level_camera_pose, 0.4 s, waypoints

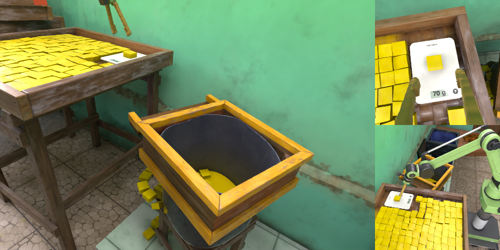R -292 211 1128, 23 93 28, 87 -6 -49, 74. Camera 1258, 5 52 85, 100 -9 0
R427553532523593528587494451074

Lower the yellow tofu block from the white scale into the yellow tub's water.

R428558536519594528585499447074
